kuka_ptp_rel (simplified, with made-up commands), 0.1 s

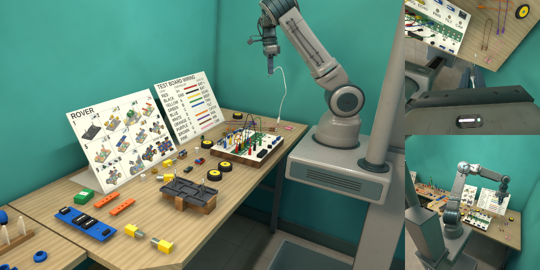R joints -20 40 -80 100 -148 -74 -97, 427 -280 328, -13 -7 -99, 50 -87 0, 10. Torso joints 533. Base. Camera -73 1168 609, 47 -80 -38, -85 -52 2

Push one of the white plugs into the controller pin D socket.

GRIP(0.0)
